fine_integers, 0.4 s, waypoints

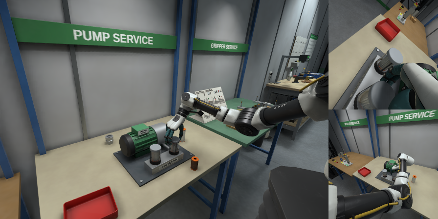R 481 -450 130, 0 -1 -100, 53 85 -1, 63, tips 15 8 124, 23 86 125, 6 86 125, -10 40 66, -21 39 60. Base. Camera 313 298 593, 28 -89 -35, -95 -31 4
48055,-44983,13039,8669,30142,-128,6312,1503,764,12421,2332,8590,12521,628,8561,12519,-983,4001,6585,-2105,3946,5979,0,0,0

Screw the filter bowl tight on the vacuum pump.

48204,-44870,13126,2309,31291,-4,6282,1540,725,12424,2331,8586,12520,627,8544,12516,-987,3995,6575,-2168,3956,5943,12,-3,0
